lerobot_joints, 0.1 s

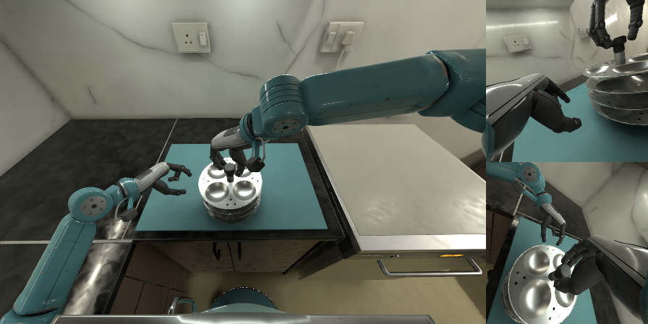R joints 113 23 -101 115 77 -50 42, 417 35 188, 0 -1 -100, 53 85 -1, 35, tips 15 21 124, 24 72 125, 6 72 125. L joints 0 29 3 125 63 -53 -1, 445 186 83, 22 -58 -79, -87 24 -42, 25, tips 16 -19 125, 16 -74 126, 6 -43 74. Torso joints 308. Base. Head 0 48. Camera 147 0 512, 67 0 -74, 0 -100 0
{"right_j1.pos": 112.9, "right_j2.pos": 23.5, "right_j3.pos": -101.4, "right_j4.pos": 115.4, "right_j5.pos": 76.6, "right_j6.pos": -49.9, "right_j7.pos": 42.2, "right_grip.pos": 37, "right_thumb_x.pos": 15.0, "right_thumb_y.pos": 21.4, "right_thumb_z.pos": 124.0, "right_index_x.pos": 23.5, "right_index_y.pos": 71.5, "right_index_z.pos": 125.3, "right_middle_x.pos": 6.1, "right_middle_y.pos": 71.7, "right_middle_z.pos": 125.4, "left_j1.pos": -0.2, "left_j2.pos": 29.2, "left_j3.pos": 3.2, "left_j4.pos": 124.9, "left_j5.pos": 62.8, "left_j6.pos": -52.6, "left_j7.pos": -0.5, "left_grip.pos": 26, "left_thumb_x.pos": 15.5, "left_thumb_y.pos": -18.7, "left_thumb_z.pos": 124.6, "left_index_x.pos": 15.6, "left_index_y.pos": -74.3, "left_index_z.pos": 125.9, "left_middle_x.pos": 6.2, "left_middle_y.pos": -43.2, "left_middle_z.pos": 74.1, "t1.pos": 307.9, "forward.pos": 0.0, "left.pos": 0.0, "turn_left.pos": 0.0, "pan.pos": 0.0, "tilt.pos": 48.0}

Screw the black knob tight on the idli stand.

{"right_j1.pos": 109.1, "right_j2.pos": 24.7, "right_j3.pos": -98.9, "right_j4.pos": 108.1, "right_j5.pos": 95.6, "right_j6.pos": -46.1, "right_j7.pos": 5.5, "right_grip.pos": 36, "right_thumb_x.pos": 14.8, "right_thumb_y.pos": 22.0, "right_thumb_z.pos": 123.8, "right_index_x.pos": 23.5, "right_index_y.pos": 71.6, "right_index_z.pos": 125.3, "right_middle_x.pos": 6.1, "right_middle_y.pos": 71.4, "right_middle_z.pos": 125.4, "left_j1.pos": -0.2, "left_j2.pos": 29.2, "left_j3.pos": 3.1, "left_j4.pos": 124.7, "left_j5.pos": 62.9, "left_j6.pos": -52.5, "left_j7.pos": -0.7, "left_grip.pos": 26, "left_thumb_x.pos": 15.6, "left_thumb_y.pos": -18.8, "left_thumb_z.pos": 124.6, "left_index_x.pos": 15.5, "left_index_y.pos": -74.2, "left_index_z.pos": 125.9, "left_middle_x.pos": 5.7, "left_middle_y.pos": -43.9, "left_middle_z.pos": 74.0, "t1.pos": 308.8, "forward.pos": 0.0, "left.pos": 0.0, "turn_left.pos": 0.0, "pan.pos": 0.0, "tilt.pos": 48.0}
